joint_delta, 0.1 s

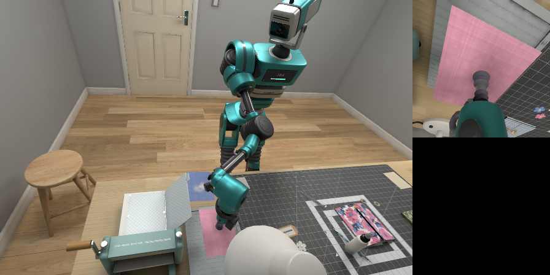R joints 77 -14 70 69 120 87 92, 543 -317 71, 1 -5 -100, -62 78 -5, 0. Torso joints 455. Camera 831 -489 695, -74 22 -63, 18 98 12

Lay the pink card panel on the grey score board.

R491527529446528466503500
